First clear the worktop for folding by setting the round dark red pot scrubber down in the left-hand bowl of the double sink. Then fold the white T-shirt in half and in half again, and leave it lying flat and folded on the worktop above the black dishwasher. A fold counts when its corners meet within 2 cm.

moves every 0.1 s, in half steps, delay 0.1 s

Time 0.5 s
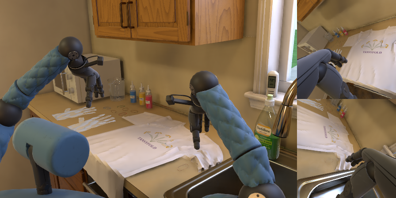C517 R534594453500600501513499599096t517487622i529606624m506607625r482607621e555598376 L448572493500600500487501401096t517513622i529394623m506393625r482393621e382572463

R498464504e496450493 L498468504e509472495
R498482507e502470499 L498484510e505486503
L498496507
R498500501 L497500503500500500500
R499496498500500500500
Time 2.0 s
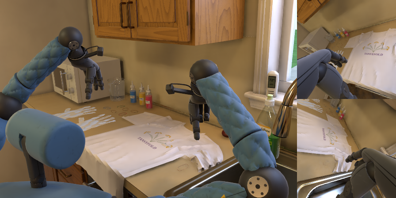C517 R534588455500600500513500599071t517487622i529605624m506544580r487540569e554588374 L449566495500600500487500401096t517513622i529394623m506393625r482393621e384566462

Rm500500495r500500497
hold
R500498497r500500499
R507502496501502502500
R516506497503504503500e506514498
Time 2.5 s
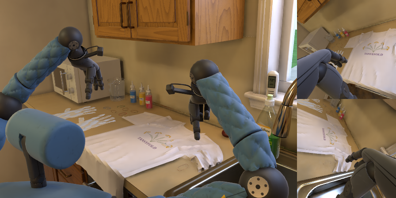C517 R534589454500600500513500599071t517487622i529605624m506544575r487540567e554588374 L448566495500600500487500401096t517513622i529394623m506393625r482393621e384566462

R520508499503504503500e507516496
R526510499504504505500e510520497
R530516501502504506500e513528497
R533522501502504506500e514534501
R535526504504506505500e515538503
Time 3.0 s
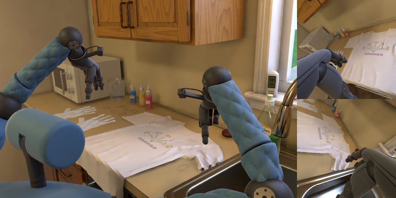C517 R541593455495600503517498599071t517487622i529605624m506544575r487540567e557594373 L449566495500600500487500401096t517513622i529394623m506393625r482393621e384566462

R535530507505504506500e517540504
R533534511504502507500e518544508
R530538517502502506500e517542517
R525542523503502503500e517546520
R520542530503498503500e518546530 L496498498
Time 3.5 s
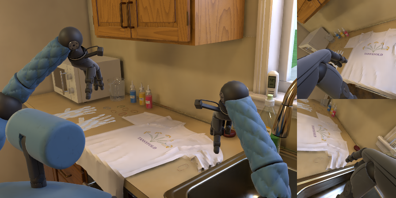C517 R552604460489599507520495598071t517487622i529605624m506544575r487540567e563609375 L449566495500600500487500401096t517513622i529394623m506393625r482393621e384566462

R513542536503496503500e516542534
R504542541501494502500e515542542
R495540546500492497500e515538551
R487536553500492494500e514532556
R480530557502490493500e510526560
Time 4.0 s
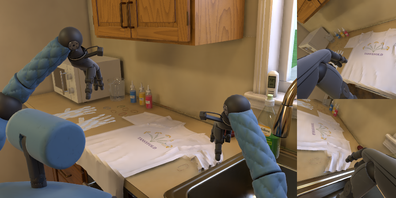C517 R553615471487599507515495599071t517487622i529605624m506544575r487540567e566618384 L449566495500600500487500401096t517513622i529394623m506393625r482393621e384566462

R473524557502488490500e505522564
R469518559500486487500e502510564 Le501500502
R464512557500486484500e502498561
R458504562503486479500e499490567
R456500559502486477500e495484565
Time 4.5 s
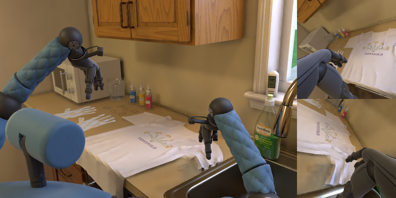C517 R546621487498600507503493600071t517487622i529605624m506544575r487540567e567621399 L449566495500600500487500401096t517513622i529394623m506393625r482393621e384566462

R458496549502488477500e493480553
R460490542503490476500e490474550
R463486537505490475500e488472547
R467486536505490475500e488470539
R471484530503492476500e486466533 Le503500503
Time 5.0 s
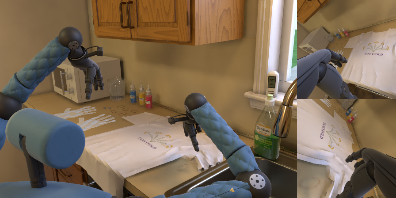C517 R536620500519598510490492599071t517487622i529605624m506544575r487540567e564615414 L448566495500600500487500401096t517513622i529394623m506393625r482393621e384566462

R474482525503494476500e483466530
R479482521505496478500e485470526
R480482517504496480500e487472519
R485482513503496482500e487472516
R487482509503498485500e489478515
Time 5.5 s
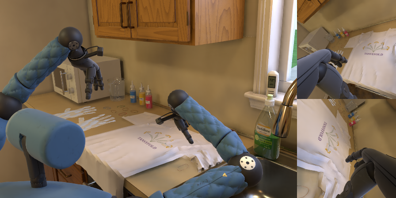C517 R531615507540591514483492598071t517487622i529605624m506544575r487540567e560605421 L448566495500600500487500401096t517513622i529394623m506393625r482393621e384566462

R490486506502498487500e492484509
R493490504501498492500e494488508
R497490503e495492507
R497494500502500499500
hold
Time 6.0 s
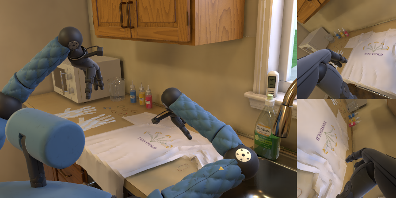C517 R530613509545588516482492598071t517487622i529605624m506544575r487540567e559602422 L448566495500600500487500401096t517513622i529394623m506393625r482393621e384566462

hold
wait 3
R496496495
R496494495
hold
R496496498
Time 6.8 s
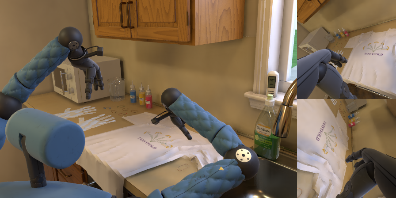C517 R530613508545588516482492598071t517487622i529605624m506544575r487540567e559602422 L448566495500600500487500401096t517513622i529394623m506393625r482393621e384566462

hold
hold
R509498508500500497500
R523502517502498493500t500501500
R539508530502496490500
R552510540504494489500t500503501i500498501
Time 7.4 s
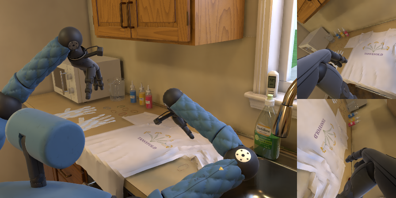C517 R534614512548586517480492598071t517487622i529605624m506544575r487540567e559602423 L448566495500600500487500401096t517513622i529394623m506393625r482393621e384566462

R564512550505492488500t500502501
R575514560507492484500t500503501i500497501
R579516564506492482500
R579518564506492482500t500501500i500498501e493508522
R577518563505492485500t500501500e493506522
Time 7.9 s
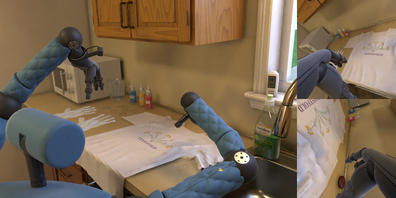C517 R554618528558578524473491596065t517491623i529602625m506544575r487540567e559607425 L449566495500600500487500401096t517513622i529394623m506393625r482393621e384566462

R572518559505494488500
R565522555505496490500
R559522550
R552520545503498497500
R545520543
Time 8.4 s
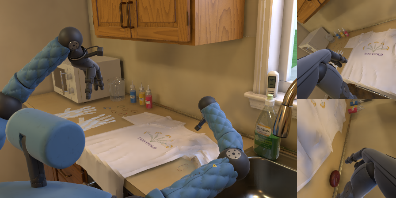C517 R574625545563573528468491594064t517492623i529601625m506544575r487540567e555609434 L449566495500600500487500401096t517513622i529394623m506393625r482393621e384566462

R538518536
R530514529
R521506521
R513504512
R507500505
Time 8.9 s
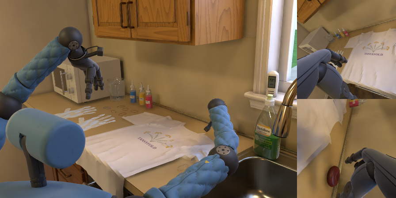C517 R583630553563572529467491594064t517492623i529601625m506544575r487540567e550611442 L448566495500600500487500401096t517513622i529394623m506393625r482393621e384566462

hold
R496496498
hold
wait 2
R501508507i500499500
R506520516t500501501i500498500
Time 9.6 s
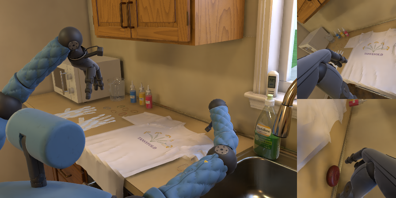C517 R583630553563572529467490594064t517492623i529601625m506544575r487540567e550611443 L448566495500600500487500401096t517513622i529394623m506393625r482393621e384566462

R508528522
R510528521502500499500t500503501i500499500
R509528516t500505501i500498501
R505524512t500508501i500494501m500500498r500500498
R502516506t499500500i500500499m500500501r500500501
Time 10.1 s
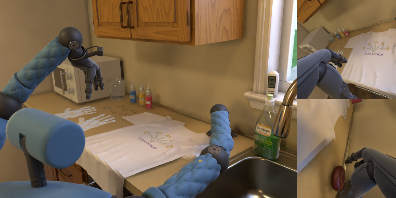C517 R586639559563572529467490594058t517496624i528598626m506544575r487540566e545615450 L449566495500600500487500401096t517513622i529394623m506393625r482393621e384566462

R500510503t500502500i500497500m500500499r500500499
Rt499497499i500503499m500500501r500500501
R497498497t500502500i500498500
Rt500497499i500502499
Rt500503500i500497500
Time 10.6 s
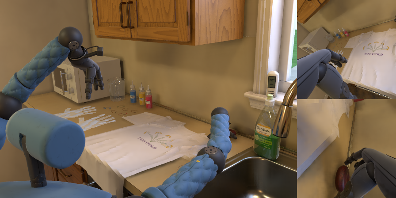C517 R587641561563572529467490594055t517498624i528595625m506544575r487540566e544616451 L448566495500600500487500401096t517513622i529394623m506393625r482393621e384566462

Rt500508500i499492500
Rt500511500i499488500
Rt500510500i499489500
Rt500499500i500499500
Rt500504500i500495500m500500499r500500499
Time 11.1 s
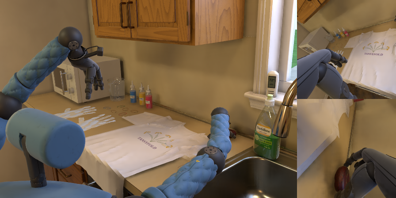C517 R587641561563572529467490594040t517508624i527584625m506544575r487540567e544616451 L448566495500600500487500401096t517513622i529394623m506393625r482393621e384566462

Rt500502500i500497500m500500501r500500501
Rt500501500r500500501
Rt500501500m500500501
hold
Rr500500499
hold
Rt500502500
hold
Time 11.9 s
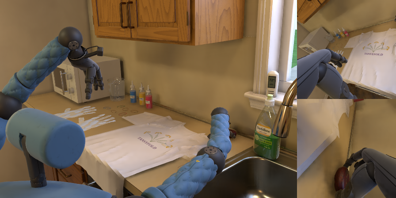C517 R587641561563572529467490594038t517508624i527582625m506544575r487540566e544616451 L448566495500600500487500401096t517513622i529394623m506393625r482393621e384566462

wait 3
Rt500499500
Rt500504499i499493499m500500498r500500499
Rt500510499i499488498m500500497r500500497
Rt501513499i499487498m500500497
Rt501512499i499489499m500500497r500500497
Rt501508500i500493500m500500497r500500497
Rt501504500i500496500m500500497r500500497
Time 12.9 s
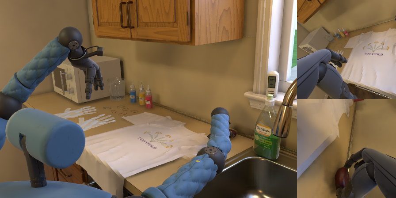C517 R587641561563572529467490594026t517516623i526573624m506544571r487540563e544616451 L448566495500600500487500401096t517513622i529394623m506393625r482393621e384566462

Rt500504500m500500497r500500497
Rt500503500m500500497r500501498
Ri500497500m500500499r500501500
R495496494t501503500m500500501r500501502
Rt501503500i500497500m500500503r500500503
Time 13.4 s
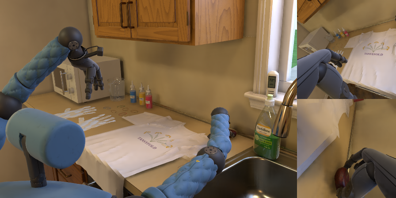C517 R587641561563572529467490594028t516515624i526574625m506544568r487541560e544616451 L448566495500600500487500401096t517513622i529394623m506393625r482393621e384566462

Rt501502500i500497500m500500503r500500503
Rm500500503
Rr500499502
Rm500500502
hold
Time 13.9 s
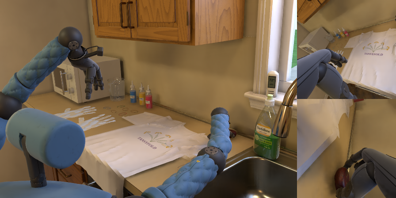C517 R587641561563572529467490594030t517513624i526576626m506544572r487541563e544616451 L448566495500600500487500401096t517513622i529394623m506393625r482393621e384566462

Rr500500501
Ri500497499
Rm500500501
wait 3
Rr500500501
hold
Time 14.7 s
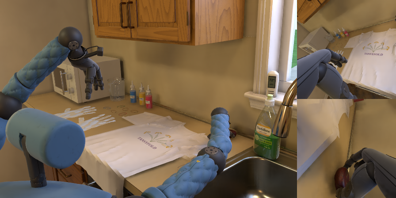C517 R587641560563572529467490594030t517513624i526576625m506544574r487540565e544616451 L448566495500600500487500401096t517513622i529394623m506393625r482393621e384566462

hold
hold
hold
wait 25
R491486489
R487478482
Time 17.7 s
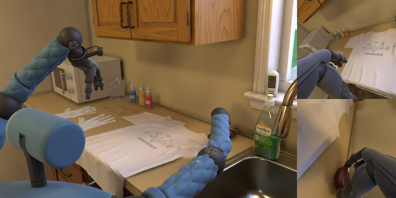C517 R587641560563572529467490594030t517513624i526576625m506544574r487540566e544616451 L448566495500600500487500401096t517513622i529394623m506393625r482393621e384566462

R485468470e520482475
R482462463500502503500
R480458452500506506500
R477460443500512506500
R481466435499520508500
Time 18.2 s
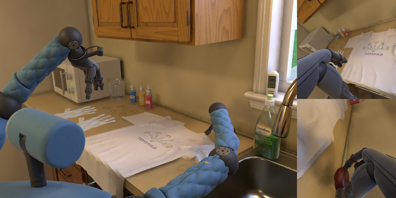C517 R582632549562573526472489595030t517513624i526576625m506544574r487540566e553611438 L448566495500600500487500401096t517513622i529394623m506393625r482393621e384566462

R486474428498526513500
R490482421496530514500
R492486417497536515500
R492488414497538518500e516494463
R494492413496540520500e513492466
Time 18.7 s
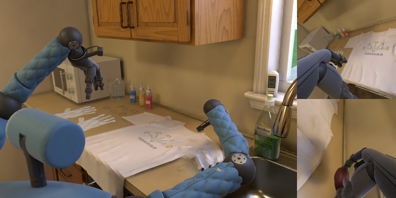C517 R580628528557582507503489599030t517513624i526576625m506544574r487540566e560610425 L449566495500600500487500401096t517513622i529394623m506393625r482393621e384566462

R497492413496540517500
R497494416496538517500
R496496422496536517500
R497494429496534517500
R496494440496528514500
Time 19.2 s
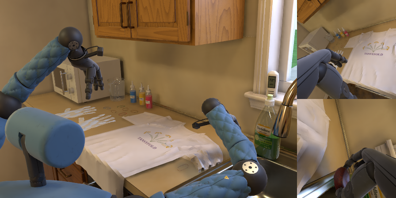C517 R579628507544589489535494594030t517513624i526576625m506544574r487540566e562610417 L448566495500600500487500401096t517513622i529394623m506393625r482393621e384566462

R495494451498522510500
R497496471497514505500
hold
hold
hold
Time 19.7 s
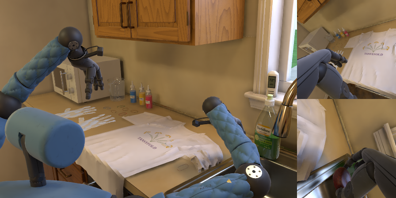C517 R579627499537591482548498588030t517513624i526576625m506544574r487540566e563611414 L448566495500600500487500401096t517513622i529394623m506393625r482393621e384566462

hold
R499496498
R500496500
hold
hold
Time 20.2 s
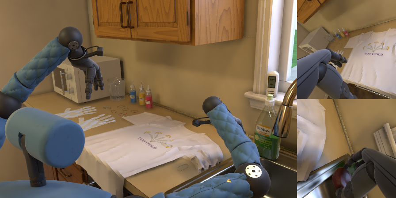C517 R579627499537591482548498588030t517513624i526576625m506544574r487540566e563611414 L449566495500600500487500401096t517513622i529394623m506393625r482393621e384566462

hold
hold
hold
hold
hold
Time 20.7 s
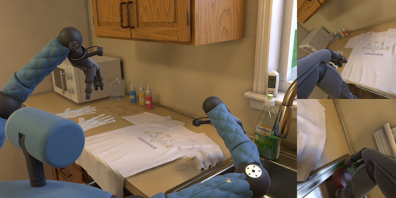C517 R579627499537591482547498588030t517513624i526576625m506544574r487540566e563611414 L448566495500600500487500401096t517513622i529394623m506393625r482393621e384566462

hold
hold
hold
R513512484
R528528468
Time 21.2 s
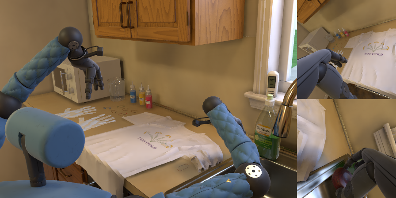C517 R579627499537591482547498588030t517513624i526576625m506544574r487540566e563611414 L448566495500600500487500401096t517513622i529394623m506393625r482393621e384566462

R540540455
R545546448
R550554444
R550562444
R544570449
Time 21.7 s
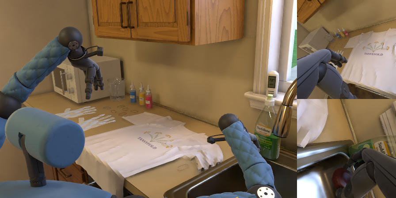C517 R592641486537591482547498588030t517513624i526576625m506544574r487540566e566619400 L448566495500600500487500401096t517513622i529394623m506393625r482393621e384566462

R537578458e500534450
R531584466e498530457
R523588472e496522464
R517580477e496514474
R511572482e495510485
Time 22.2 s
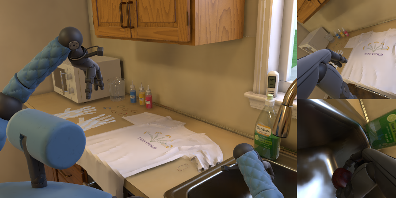C517 R601664477537591482547498588030t517513624i526576625m506544574r487540566e566627387 L449566495500600500487500401096t517513622i529394623m506393625r482393621e384566462

R507560489e498506494
R505548493e497504500
R500538494
R500528497
R499520498
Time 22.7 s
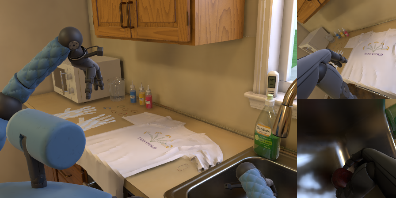C517 R603679475537591482548498588030t517513624i526576625m506544574r487540566e566629384 L449566495500600500487500401096t517513622i529394623m506393625r482393621e384566462

R497510500
R496502498
hold
hold
R499496498
